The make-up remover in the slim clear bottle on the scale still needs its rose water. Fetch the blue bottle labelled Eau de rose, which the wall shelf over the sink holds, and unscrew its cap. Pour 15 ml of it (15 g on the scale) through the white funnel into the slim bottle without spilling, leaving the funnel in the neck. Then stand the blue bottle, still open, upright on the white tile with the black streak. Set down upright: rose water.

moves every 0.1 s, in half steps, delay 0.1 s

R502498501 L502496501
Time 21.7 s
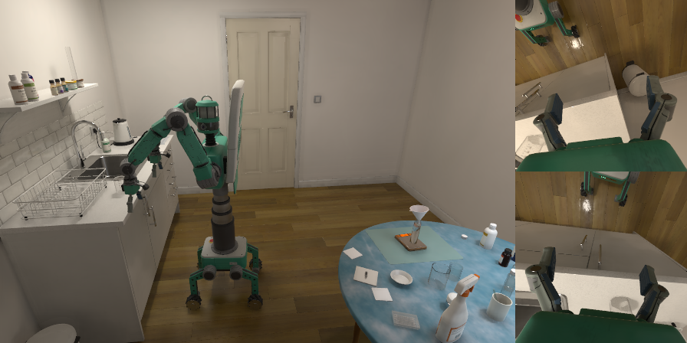C523 R338687695500600500498500400116e389588747 L340687590500600500498500400116e403578611

R502494501 L502494501
R502488501e496494499 L502488501e495492497
R501478504e496482499 L502478501e493482498
R501470504e495474497 L501468504e493472498
R503462503e497466497 L501460504e493466498
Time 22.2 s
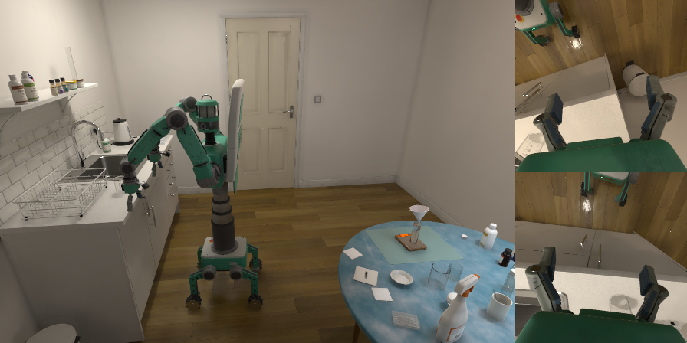C523 R338684695500600500498500400116e389584748 L341684590500600500498500400116e403575611

R502454501e498460499 L502452501e496460499
R502446501e500458500 L502444501e499458498
R502444501e500458500 L502444501e501458498
R502450501e498460499 L502450501e498460499
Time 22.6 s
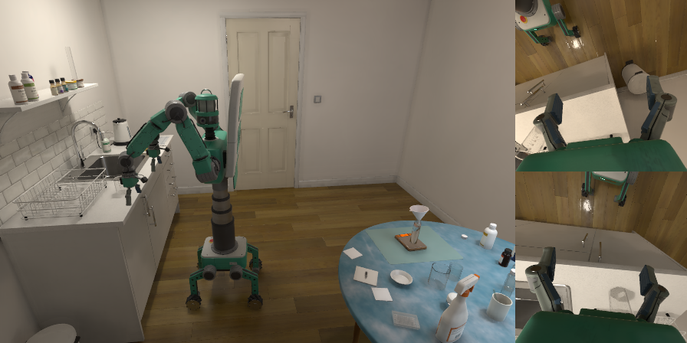C523 R338674695500600500498500400116e389575748 L340674590500600500498500400116e404565611

R502456501e496462499 L502456501e493460498
R501458502e495462497 L503456503e493460498
R501456504e495460497 L503454503e495460497
R503456503e495460497 L503456503e493460498
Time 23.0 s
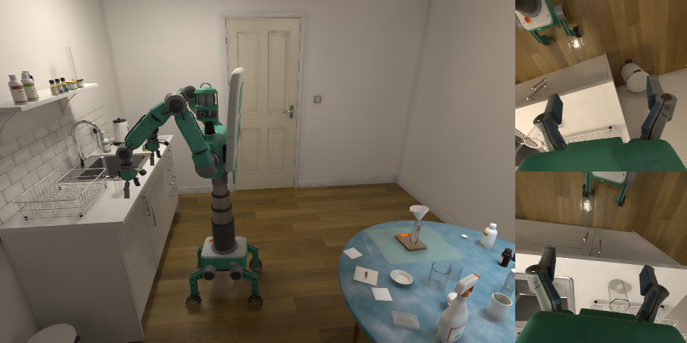C523 R338665695500600500498500400116e389566748 L340665590500600500498500400116e404556611

R505454503e496460499 L502456501e493460498
R502454501e498460499 L502454501e495460497
R501456502e497462497 L502454501e495460497
R502458501e495462495 L503456503e493462498
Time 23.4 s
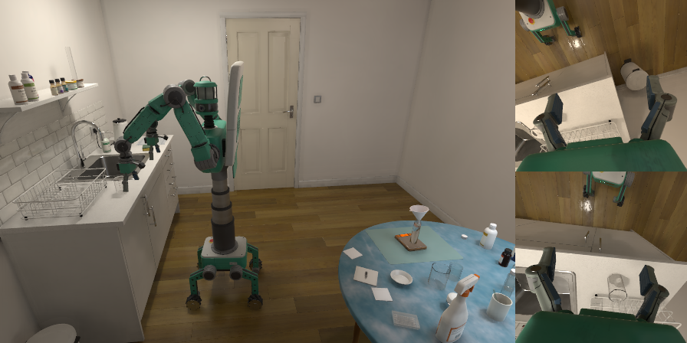C523 R338656695500600500498500400116e389557748 L340656590500600500498500400116e404547611

R502456501e495462497 L503454503e493460498
R502456501e495462497 L501456502e493460496
R503456503e496460499 L501454502e495460495
R503454503e496460499 L502454501e495460497
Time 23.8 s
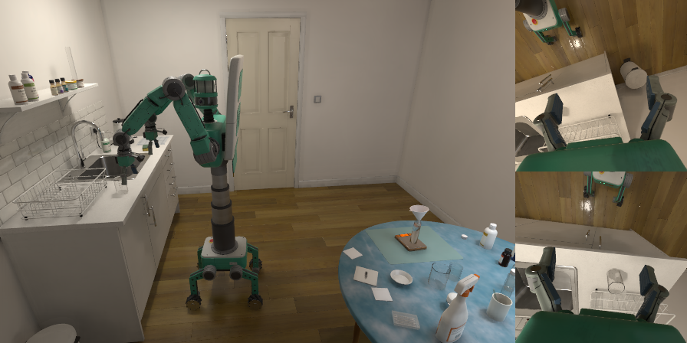C523 R338647695500600500498500400116e389548748 L340647590500600500498500400116e404538611

R502454501e498460499 L503452503e496460499
R502456501e497462497 L503456503e496460499
R503456503e495462497 L503456503e493462498
R503456503e495462497 L502456501e495460497
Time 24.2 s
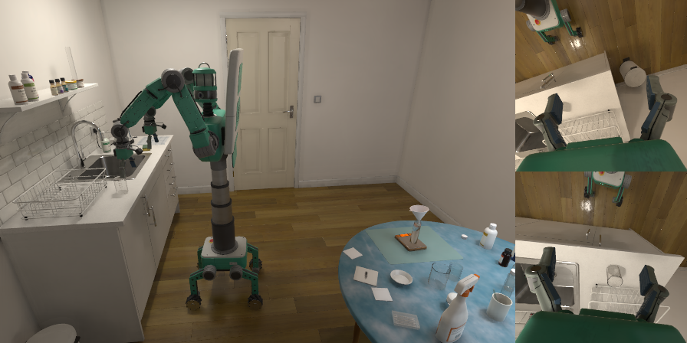C523 R338638695500600500498500400116e389539748 L340638590500600500498500400116e404529611

R502456501e495462497 L502456501e495460497
R502458501e495462495 L502458501e493462496
R503458503e495462497 L503456503e493460498
R503458503e495462497 L503456503e493460498
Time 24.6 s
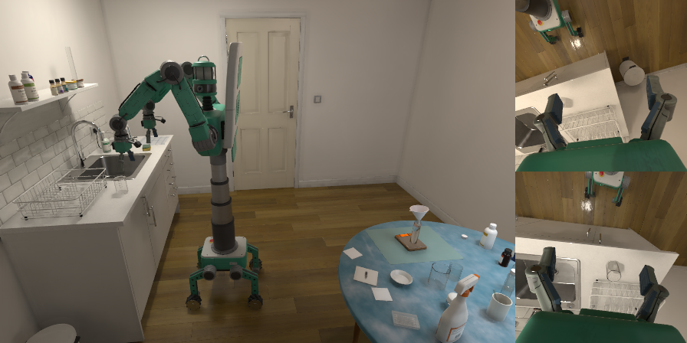C523 R338629695500600500498500400116e389530748 L340629590500600500498500400116e404520611

R503462503e493464496 L503460503e491462496
R503470503e490468494 L502470501e486466495
R502480501e493480496 L502478501e488478495
R502488501e495494497 Le493492496
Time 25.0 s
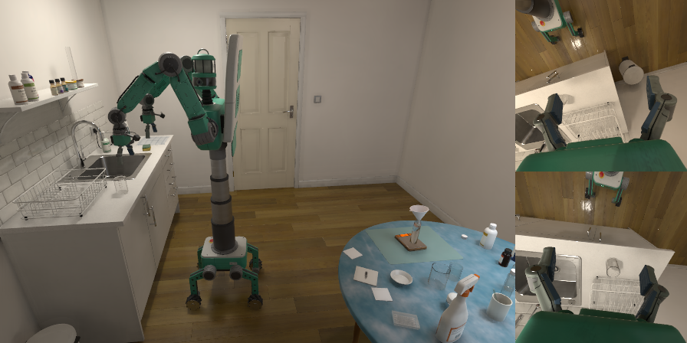C523 R338622695500600500498500400116e388523747 L340622590500600500498500400116e403513611

R503494503
hold
hold
hold
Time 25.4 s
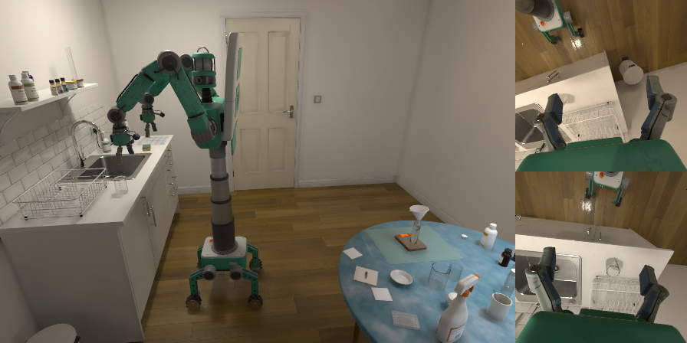C523 R338622695500600500498500400116e389522748 L340622590500600500498500400116e403513611

hold
B501502504
B502505513
B504509523
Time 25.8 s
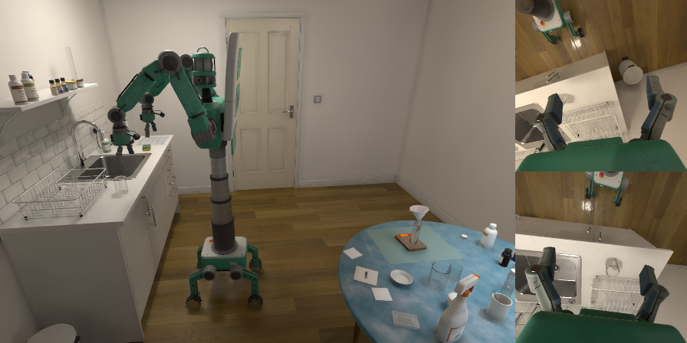C523 R338622693500600500500500400116e387522746 L342621589500600500500500400116e404513609

B506513534
B507517544
B508521553
B510524561
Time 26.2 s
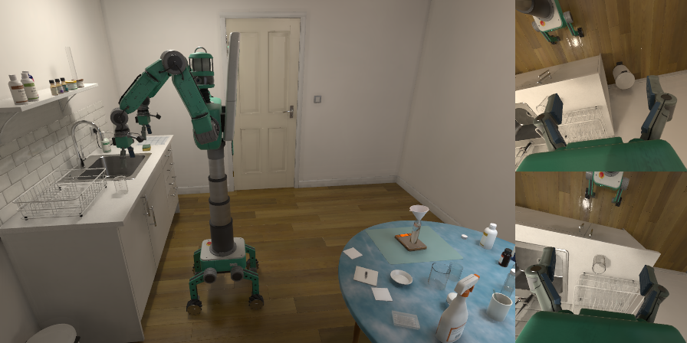C523 R336622674500600500512500401116e379522732 L353621571500600500512500401116e412513598

R504496493 B511526568
B511528574
B512530578
B512531580
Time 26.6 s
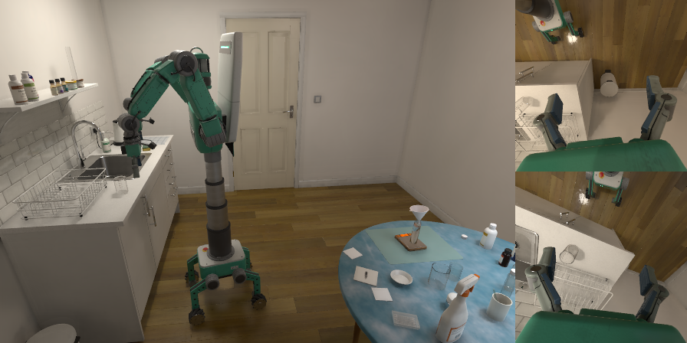C523 R338622640500600500533500406116e368522706 L377622543500600500533500406116e429513583

B512531581
B512531581
B512530579
B511529575
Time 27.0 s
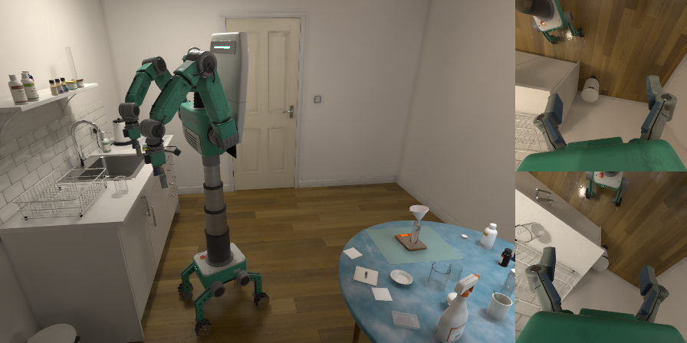C523 R350622604500600501554501416116e362522676 L410622519500600500554500416116e451513571

B511527570
B510525564
B509521556
B508518548
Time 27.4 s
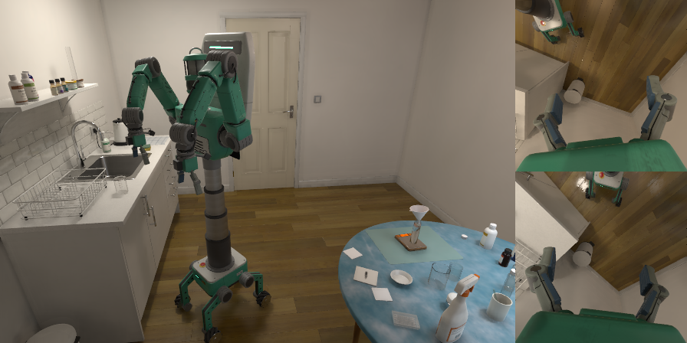C523 R365622578500600501569501428116e363522651 L441622506500600500569501428116e470513565

B506514538
B504511528
B503506517
hold
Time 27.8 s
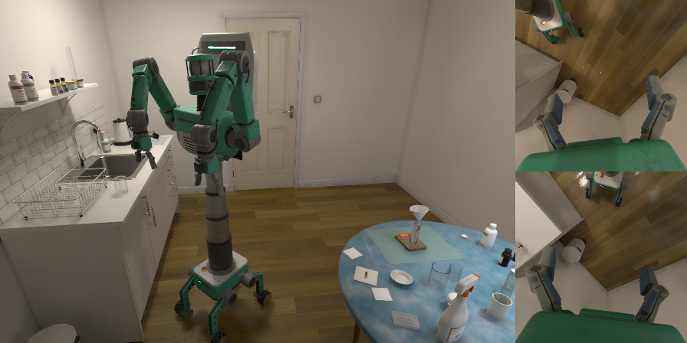C523 R373621567500600501576501434116e364522640 L455622502500600500575500434116e479513564

hold
hold
hold
hold
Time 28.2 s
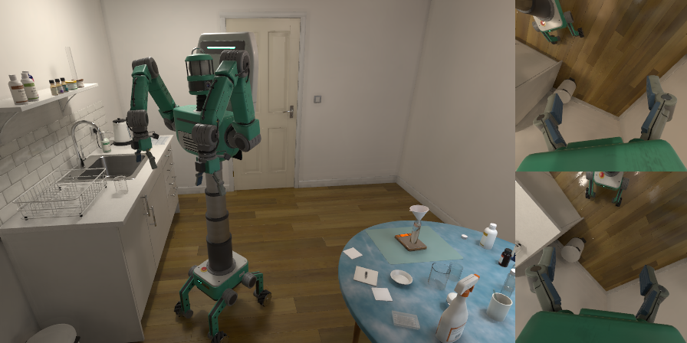C523 R372621568500600500576500435116e364522640 L454621503500600500576500434116e479513564

hold
R491486511499500502484
R471470524498500507500
R444446544495498512500
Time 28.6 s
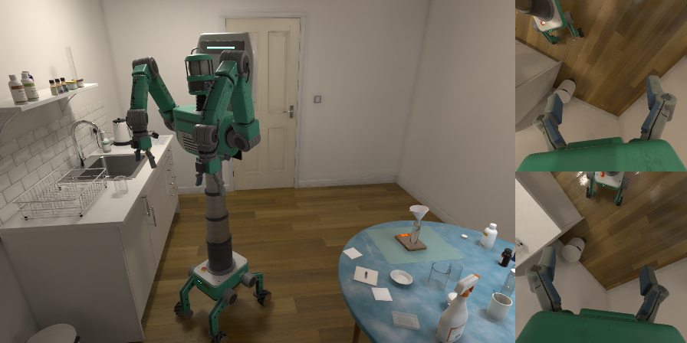C523 R370619569498600500576501435113e364520643 L455622502500600500576500434116e479513563

R420426563494496516500
R405414576493496519500
R396408582491498521500e474468609
R396404582492498523500e434486615
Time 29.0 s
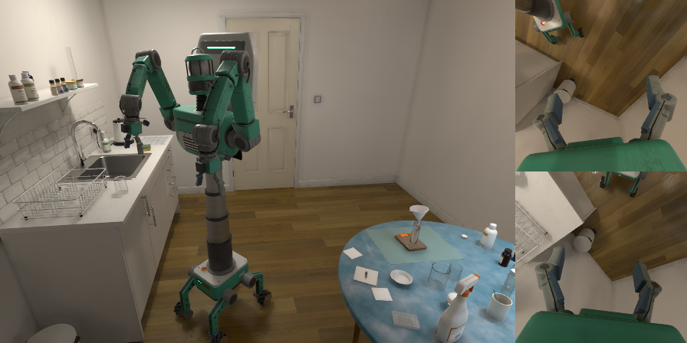C523 R351602583485599493577507436100e361512665 L455622502500600500576500434116e479513564

R394404581494498522500e400506619
R393406579494496522500e387528616
R393406579492496523500e383546611
R393404579492498523500e383564603
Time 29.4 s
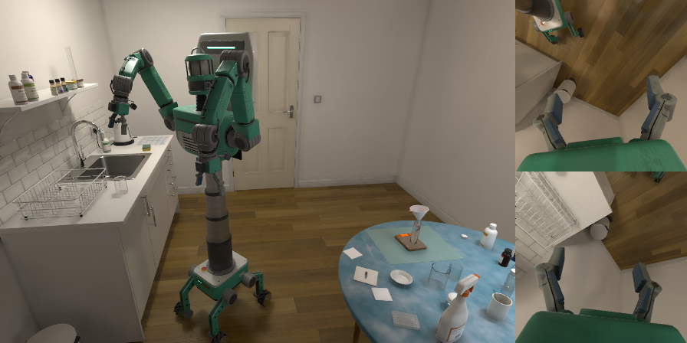C523 R329582600470595486577515438100e338517691 L455622502500600500576500434116e479513563

R393402579492498523500e391578586 L501496504
R393404579492498525500e402588573
R393404579492498525500e412592557
R394404581494500522500e439576550
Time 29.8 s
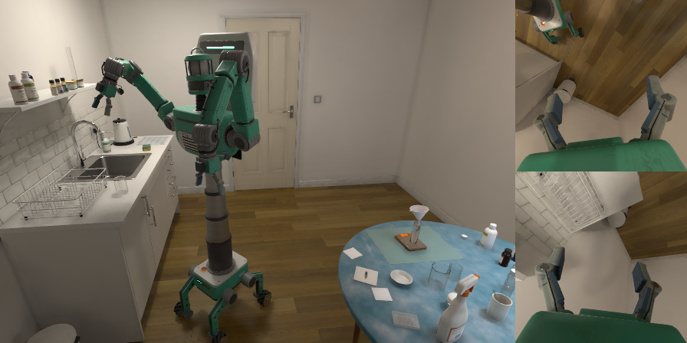C523 R306562616456587479576523439100e317535709 L454621503500600500576500434116e480513563

R396404580494500522500e472550551
R399402579492498523500e493532550
R399402579492498525500e490532538
R396408580490504524500e485536529
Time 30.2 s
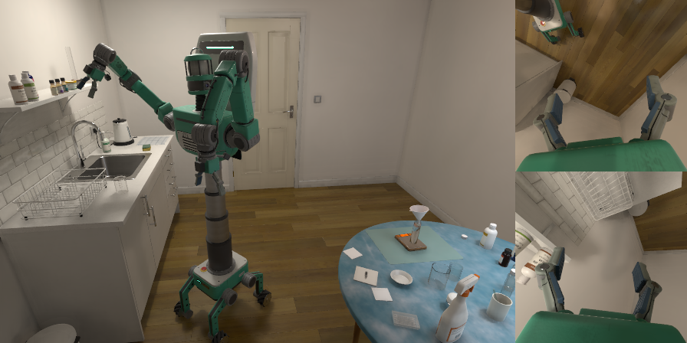C523 R283542633444578472573531439100e312545719 L454621503500600500576500434116e480513563

R391418580485510523500e486534525
R383434580477522523500e482542524
R378452583469534523500e474552519
R372468587460544521500e474558519
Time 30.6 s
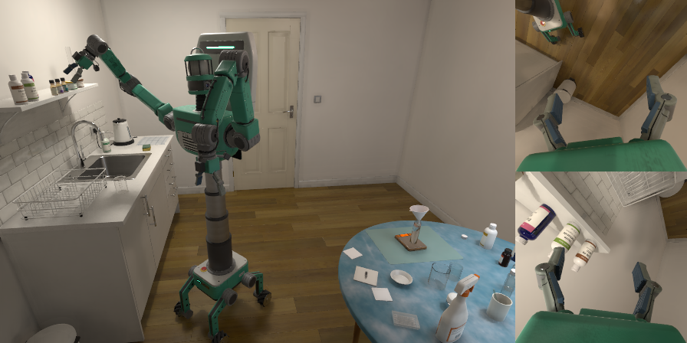C523 R258529649429564470558529424100e308554724 L454621503500600500576500434116e479513563

R372476587457548518500e479552516
R378480583457548518500e481544507
R392482575461544517500e484532502
R422486555471534514500
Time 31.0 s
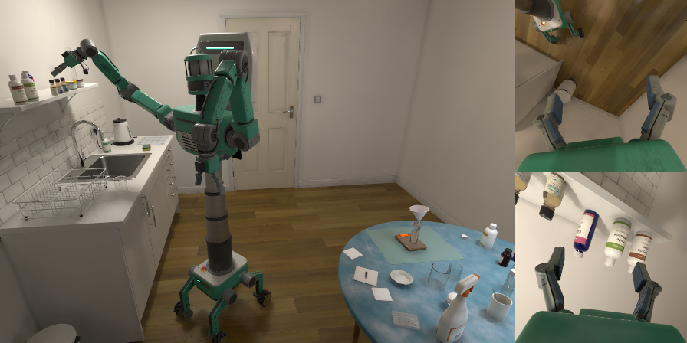C523 R231526667415548480527507404100e305563727 L454621503500600500576500434116e480513563

R453488534482522511500
R479490516491512506500
hold
hold
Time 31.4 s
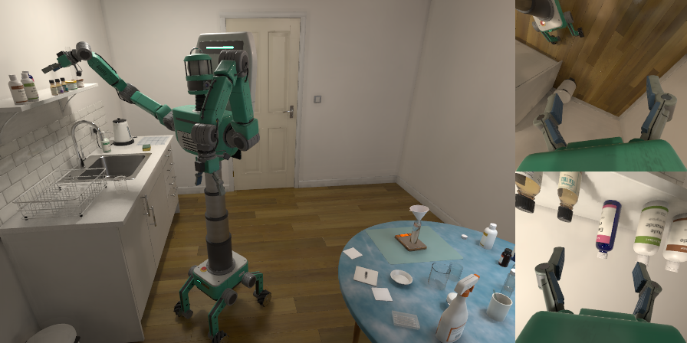C523 R224524671411542485517500401100e304564727 L454621503500600500576500434116e480513563

hold
hold
hold
R506494500
hold
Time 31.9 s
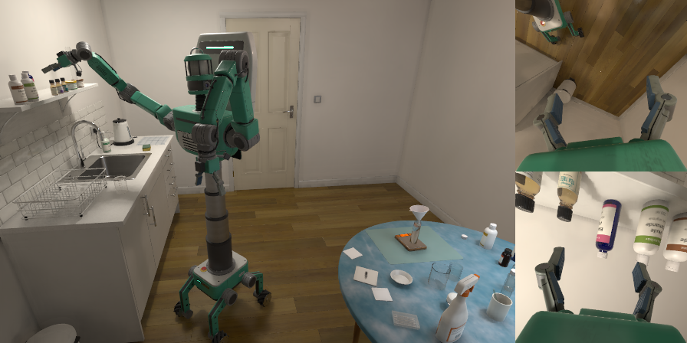C523 R224524671411542485517500401100e304564727 L454621503500600500576500434116e480513563

R506492500
R506494500
hold
hold
R493502498500498500472
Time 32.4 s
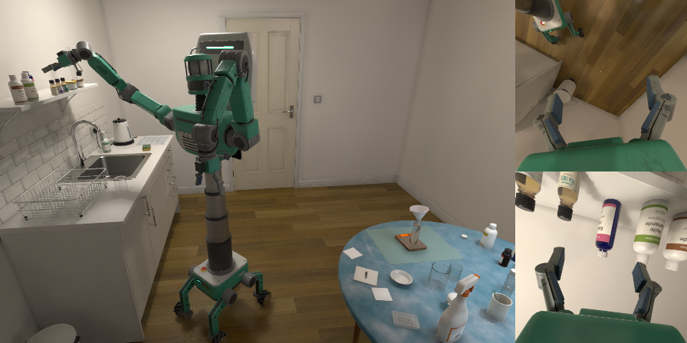C523 R225524671411542485517500401100e304564727 L454621503500600500576500434116e480513563

R482510495
R462524490500496500500
R446534484498492501500
R437542482498490501500
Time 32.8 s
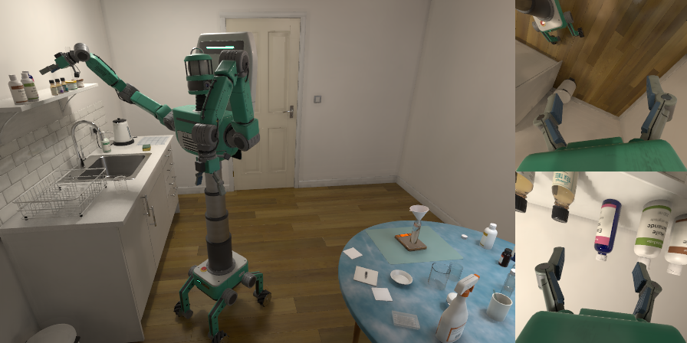C523 R218528669411543483519500402099e303565726 L454621503500600500576500434116e480513563

R435542483501490502500
R439538483501492502500
R446530484499494502500
R459522486
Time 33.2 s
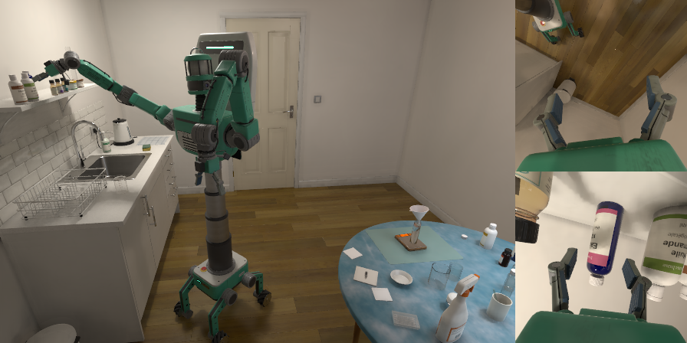C523 R204537665413543477525500403072e301566722 L454621503500600500576500434116e480513563

R471514491501498502500
R484506494
R493500496
R499498498
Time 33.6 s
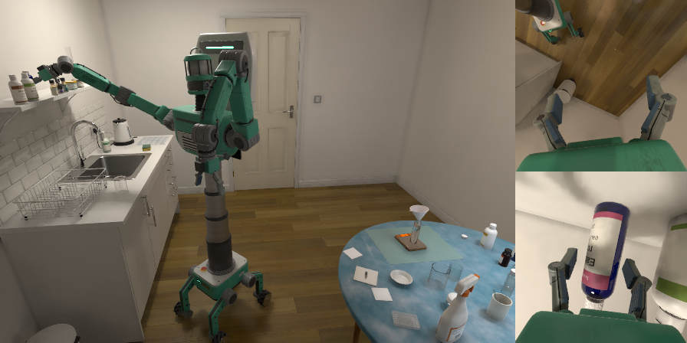C523 R197541663413542476527500404072e300566719 L454621503500600500576500434116e480513563

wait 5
R506494500
hold
hold
hold
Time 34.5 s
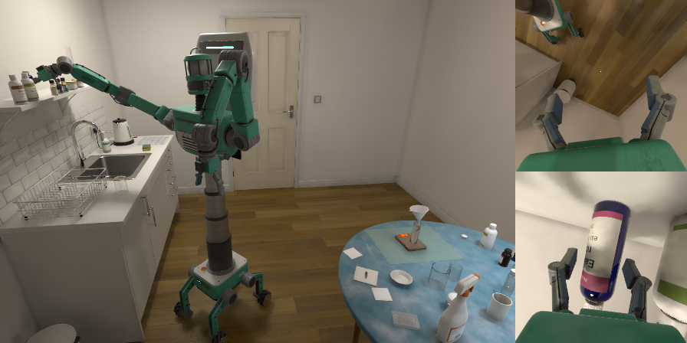C523 R197541663413542476527500404072e300566719 L454621503500600500576500434116e480513563

R504496501500500500460
R504496501500500500460
R506496498500500500460
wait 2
R504494501500500500460
R504494501500500500460
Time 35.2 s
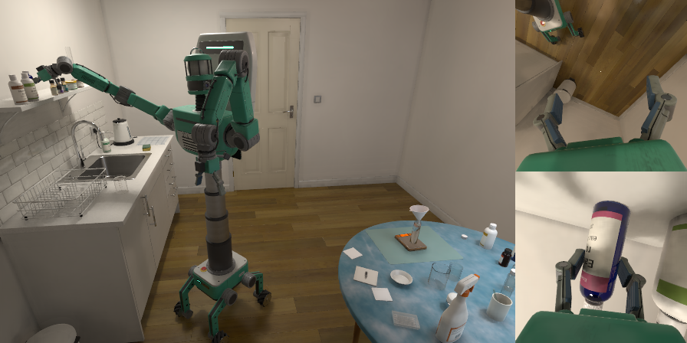C523 R197541663413542476527500404046e300566719 L454621503500600500576500434116e480513563

R504494501498500501490
R506494500498500501490
R506494500500500500490
hold
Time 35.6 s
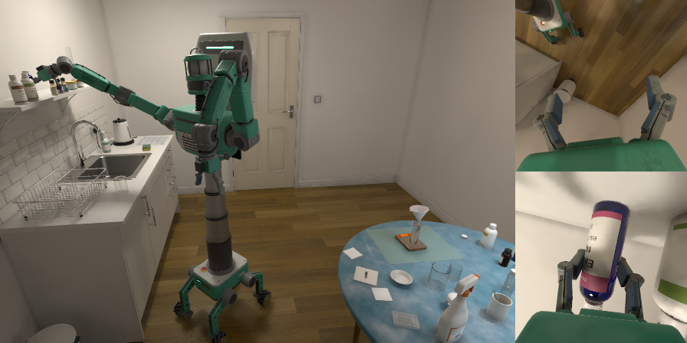C523 R197541663413542476527499404046e300566719 L454621503500600500576500434116e480513563

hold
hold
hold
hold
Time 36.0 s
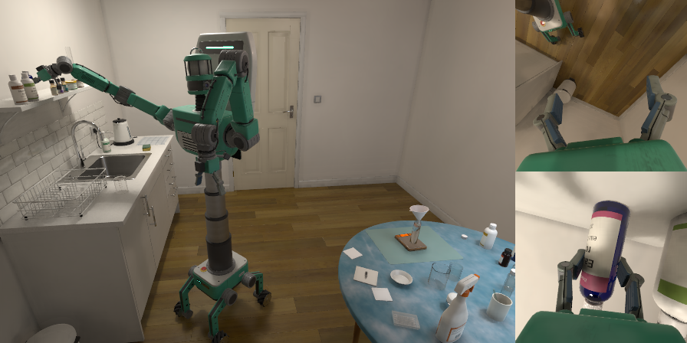C523 R197541663413542476527500404046e300566719 L454621503500600500576500434116e480513563

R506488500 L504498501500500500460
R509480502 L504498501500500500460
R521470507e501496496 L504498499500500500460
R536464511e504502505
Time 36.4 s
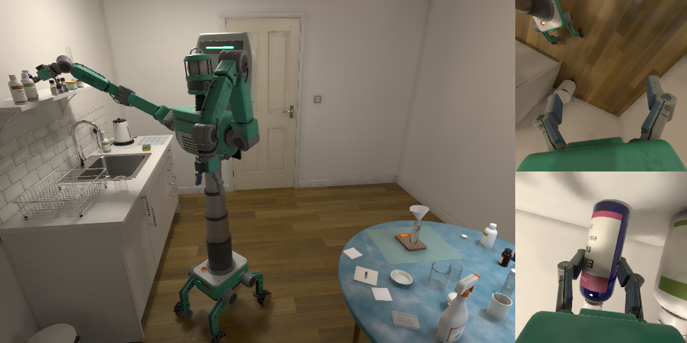C523 R197539663413542476527500404047e300565719 L454621503500600500576500434116e480513563

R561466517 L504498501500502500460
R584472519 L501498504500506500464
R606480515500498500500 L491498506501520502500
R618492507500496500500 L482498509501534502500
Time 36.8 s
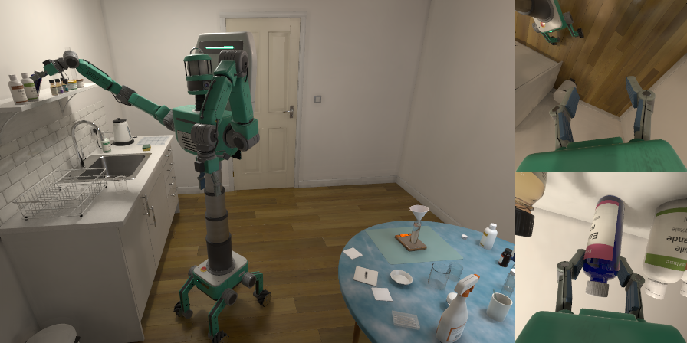C523 R211533667412542476527500404048e302568727 L454621503501600500573500432057e480513563

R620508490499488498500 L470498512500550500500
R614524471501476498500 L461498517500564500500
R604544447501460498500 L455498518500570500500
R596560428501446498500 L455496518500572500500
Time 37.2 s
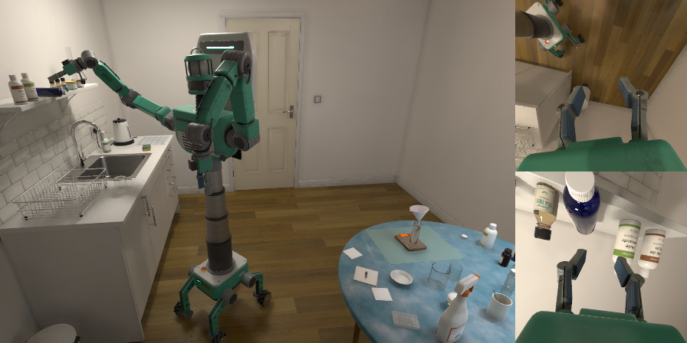C523 R235536664416541465538500408046e304577736 L446621506500600500541500409056e483514560

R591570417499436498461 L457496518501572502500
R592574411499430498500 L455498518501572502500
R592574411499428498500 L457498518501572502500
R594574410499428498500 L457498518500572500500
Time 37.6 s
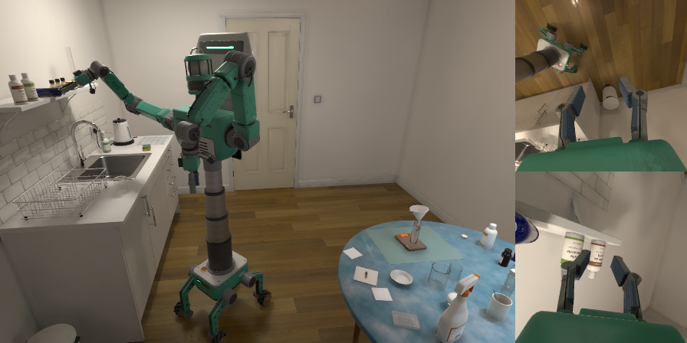C523 R254551646440542432575501434036e306588742 L436621510500600500488500401056e486516555

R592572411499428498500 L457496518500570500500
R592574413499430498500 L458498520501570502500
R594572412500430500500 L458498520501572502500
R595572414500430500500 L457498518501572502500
